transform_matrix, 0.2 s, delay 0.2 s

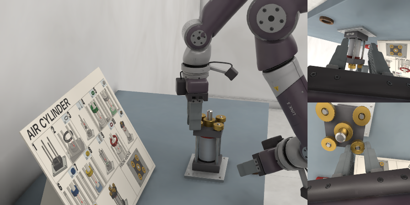R 512 26 140, -1 -1 -100, -44 90 0, 24. L 350 90 80, 66 -48 -58, 59 81 0, 42. Base. Camera 173 1162 633, 34 -87 -35, -93 -37 1
right matrix: -0.898 -0.439 -0.008 0.512 -0.439 0.898 -0.005 0.026 0.010 -0.001 -1.000 0.140; gripper: 0.024
left matrix: -0.467 0.591 0.658 0.350 0.339 0.807 -0.484 0.090 -0.817 -0.003 -0.577 0.080; gripper: 0.042
base: 0.000 0.000 0.000

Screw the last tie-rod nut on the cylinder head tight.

right matrix: -0.990 -0.141 -0.001 0.514 -0.141 0.990 -0.006 0.023 0.002 -0.005 -1.000 0.139; gripper: 0.039
left matrix: -0.467 0.591 0.658 0.350 0.340 0.807 -0.483 0.090 -0.816 -0.002 -0.578 0.080
